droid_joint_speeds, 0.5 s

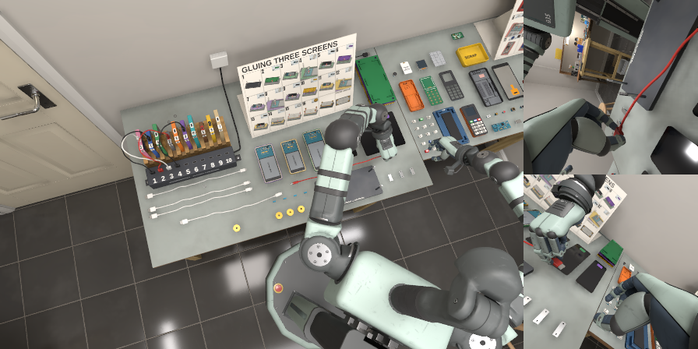R joints 108 22 66 82 36 -10 -57, 582 -11 131, -11 13 -99, 77 64 0, 13, tips 13 21 104, 13 58 105, 5 36 62, -8 34 55. L joints 116 19 14 79 -31 -53 -127, 522 121 78, 27 -28 -92, 70 71 -1, 4, tips 13 -28 105, 13 -52 105, 5 -37 53, -8 -36 47. Torso joints 698. Base. Camera -56 339 1253, 24 11 -96, 49 -87 2

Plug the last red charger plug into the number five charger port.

[0.03, 0.07, 0.01, 0.11, 0.02, 0.04, 0.06, 0.85, 0.000, 0.000, 0.000, 0.000, 0.000, 0.000, 0.000, 0.000, 0.000, 0.000, 0.000, 0.000, 0.36, 0.02, -0.04, 0.14, 0.05, -0.25, 0.21, 1.00, 0.000, 0.000, 0.000, 0.000, 0.000, 0.000, 0.000, 0.000, 0.000, 0.000, 0.000, 0.000, 0.000, 0.000, 0.000, 0.000]
